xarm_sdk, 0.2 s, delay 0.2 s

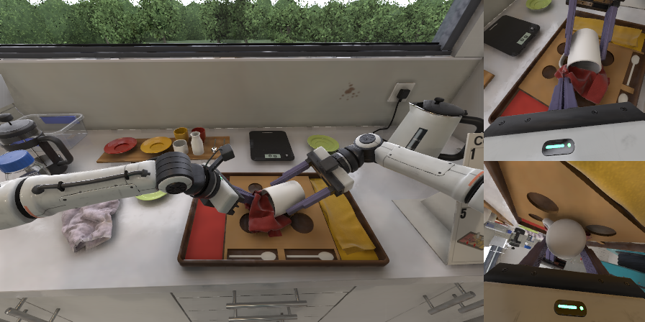R 490 -134 64, -22 87 -44, -93 -33 -18, 76. L 506 -47 44, 35 -58 -73, -85 -53 1, 2. Base. Head -3 39. Camera 156 -5 465, 78 -4 -63, -5 -100 0
right.set_servo_cartesian([489.7, -133.8, 63.8, -157.3, 61.3, -50.4])
right.set_gripper_position(505)
left.set_servo_cartesian([505.6, -46.5, 43.7, 178.9, -42.8, -57.1])
left.set_gripper_position(13)
base.move(0.0, 0.0, 0.0)
head.move(-3.0, 39.0)

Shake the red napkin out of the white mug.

right.set_servo_cartesian([489.6, -134.0, 64.2, -157.0, 61.3, -50.0])
right.set_gripper_position(665)
left.set_servo_cartesian([505.5, -46.4, 43.9, 178.9, -42.8, -57.2])
left.set_gripper_position(3)
base.move(-0.1, 0.1, 0.0)
